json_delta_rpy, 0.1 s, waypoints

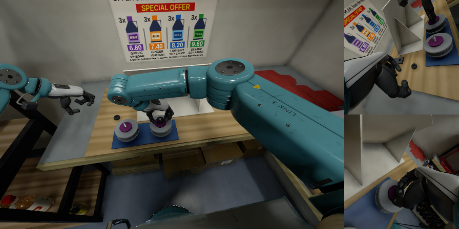R 473 -17 107, 0 0 -100, 19 -98 0, 38, tips 15 20 124, 24 73 125, 6 73 125. L 551 292 143, 0 0 -100, -64 77 0, 18, tips 17 -23 107, 17 -70 108, 6 -43 74. Base. Camera 130 -12 526, 65 -11 -75, -16 -99 0

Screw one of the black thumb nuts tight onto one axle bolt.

{"right": {"position": {"x": 0.2, "y": -0.7, "z": -0.1}, "rotation": {"roll": 0.1, "pitch": 0.0, "yaw": 15.1}, "grip": 0.40, "thumb": {"thumb_x": -0.2, "thumb_y": 0.0, "thumb_z": 0.0}, "index": {"index_x": 0.7, "index_y": 0.5, "index_z": 0.0}, "middle": {"middle_x": 0.0, "middle_y": 0.1, "middle_z": 0.0}}, "left": {"position": {"x": -0.9, "y": -0.3, "z": 0.1}, "rotation": {"roll": -0.1, "pitch": 0.4, "yaw": 0.2}, "grip": 0.20, "thumb": {"thumb_x": -0.5, "thumb_y": 0.9, "thumb_z": 0.3}, "index": {"index_x": -0.4, "index_y": -0.7, "index_z": -0.5}, "middle": {"middle_x": -0.1, "middle_y": -0.2, "middle_z": -0.4}}, "base": {"forward": 0.1, "left": -0.1, "turn_left": 0.0}}
